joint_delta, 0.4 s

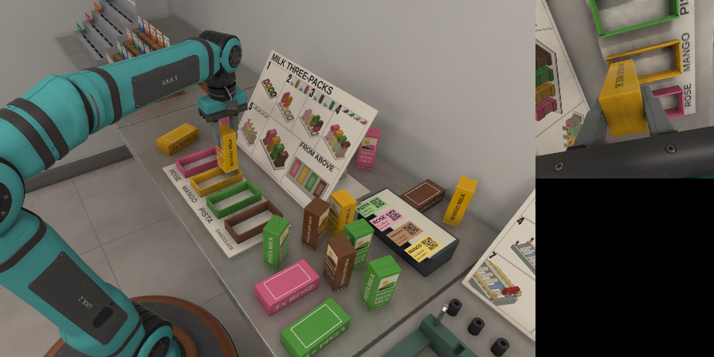R joints -27 -17 114 0 83 -64, 433 193 143, 0 0 -100, -100 -2 0, 38. Base. Camera 80 -555 694, 42 64 -64, 84 -54 0

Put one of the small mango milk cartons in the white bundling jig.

R499500512500488501496 B500500500
